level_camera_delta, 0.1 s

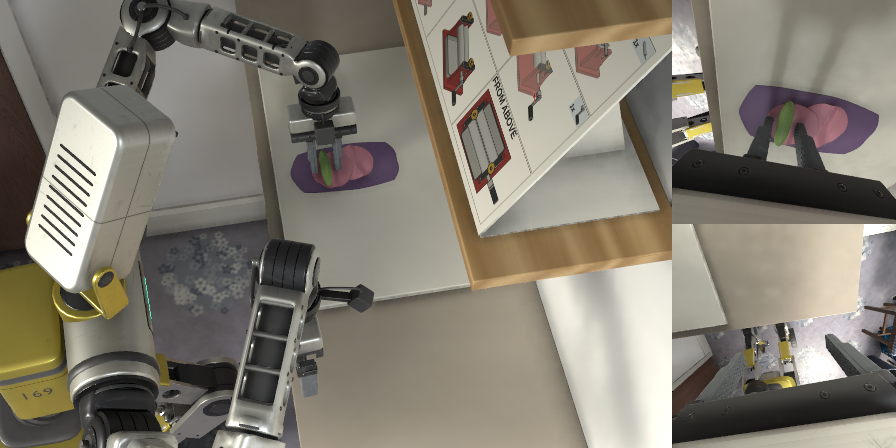R -83 1212 621, 0 100 0, 23 0 -97, 110. L -58 1399 1076, 4 98 -20, 99 0 17, 30. Base. Camera 2274, -2 83 56, 100 3 0

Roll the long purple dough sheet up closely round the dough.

L500491501502500501500 B500500500
